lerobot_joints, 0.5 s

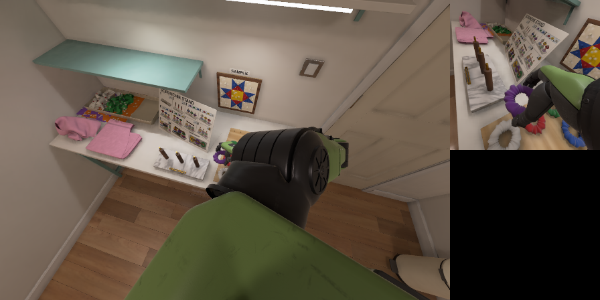R joints -41 44 104 -24 80, 301 -372 903, 21 26 -94, 84 -54 3, 80, tips 15 0 125, 24 95 126, 7 95 125, -10 42 56. Torso joints 902. Base. Head -58 60. Camera 85 -57 1640, 26 -42 -87, -85 -53 0
{"j1.pos": -40.7, "j2.pos": 44.1, "j3.pos": 104.1, "j4.pos": -23.7, "j5.pos": 80.4, "grip.pos": 84, "thumb_x.pos": 15.3, "thumb_y.pos": -0.3, "thumb_z.pos": 124.6, "index_x.pos": 24.1, "index_y.pos": 94.8, "index_z.pos": 126.1, "middle_x.pos": 6.5, "middle_y.pos": 95.2, "middle_z.pos": 125.4, "ring_x.pos": -10.1, "ring_y.pos": 42.1, "ring_z.pos": 56.2, "t1.pos": 902.2, "forward.pos": 0.0, "left.pos": 0.0, "turn_left.pos": 0.0, "pan.pos": -58.0, "tilt.pos": 60.1}

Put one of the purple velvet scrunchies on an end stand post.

{"j1.pos": -28.5, "j2.pos": 33.1, "j3.pos": 112.7, "j4.pos": -42.2, "j5.pos": 75.5, "grip.pos": 68, "thumb_x.pos": 15.9, "thumb_y.pos": 11.5, "thumb_z.pos": 125.5, "index_x.pos": 23.8, "index_y.pos": 91.4, "index_z.pos": 126.4, "middle_x.pos": 6.5, "middle_y.pos": 87.1, "middle_z.pos": 125.2, "ring_x.pos": -10.0, "ring_y.pos": 42.1, "ring_z.pos": 56.2, "t1.pos": 902.2, "forward.pos": 0.0, "left.pos": 0.0, "turn_left.pos": 0.0, "pan.pos": -58.0, "tilt.pos": 60.1}
